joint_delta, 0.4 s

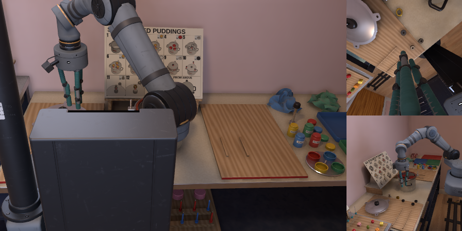R joints 58 -98 40 79 -20 71 22, 474 143 223, 0 0 -100, -4 -100 0, 26. Torso joints 808. Base. Camera -602 -34 864, 83 -12 -54, -10 -99 7

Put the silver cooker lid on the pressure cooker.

R503499499502502498498500 B500527500
